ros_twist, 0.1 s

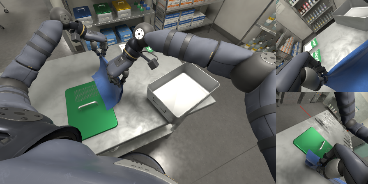R 382 220 122, 3 8 -100, -76 65 3, 0, tips 15 38 125, 22 50 126, 4 49 127, -13 47 121, -28 49 109. L 523 387 122, 1 -2 -100, -76 65 -2, 0, tips 15 -33 124, 22 -46 124, 4 -44 124, -12 -47 122, -28 -49 109. Camera 116 27 540, 51 21 -83, 38 -93 0

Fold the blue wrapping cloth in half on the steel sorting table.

right_twist: {linear: {x: 0.091, y: -0.074, z: -0.107}, angular: {x: -0.19, y: 0.12, z: 0.00}}
right_gripper: {position: 0.000}
right_thumb: {thumb_x: 0.000, thumb_y: 0.000, thumb_z: 0.000}
right_index: {index_x: 0.000, index_y: 0.000, index_z: 0.000}
right_middle: {middle_x: 0.000, middle_y: 0.000, middle_z: 0.000}
right_ring: {ring_x: 0.000, ring_y: 0.000, ring_z: 0.000}
right_little: {little_x: 0.000, little_y: 0.000, little_z: 0.000}
left_twist: {linear: {x: 0.093, y: -0.073, z: -0.106}, angular: {x: 0.00, y: 0.00, z: 0.00}}
left_gripper: {position: 0.000}
left_thumb: {thumb_x: 0.000, thumb_y: 0.000, thumb_z: 0.000}
left_index: {index_x: 0.000, index_y: 0.000, index_z: 0.000}
left_middle: {middle_x: 0.000, middle_y: 0.000, middle_z: 0.000}
left_ring: {ring_x: 0.000, ring_y: 0.000, ring_z: 0.000}
left_little: {little_x: 0.000, little_y: 0.000, little_z: 0.000}
